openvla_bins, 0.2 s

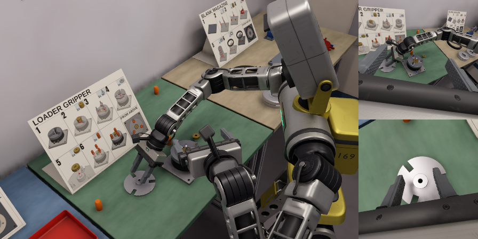R -146 197 1223, -48 85 24, -60 -51 61, 54. L 51 47 822, -24 -36 90, 96 -22 17, 110. Base. Camera 990, -1 -76 -64

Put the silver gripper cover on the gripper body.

128 138 137 128 128 128 124 128 128 128 128 128 128 255 128 128 128
